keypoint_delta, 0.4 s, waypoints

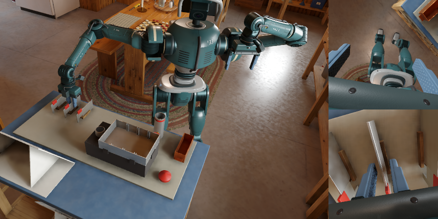R -420 939 1083, 0 100 1, 93 0 -38, 24. L 396 582 1008, 0 100 0, -99 0 -14, 110. Base. Camera 1000, 6 65 76, 100 -9 0

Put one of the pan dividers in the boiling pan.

R500500501522500489478500507 B500500500
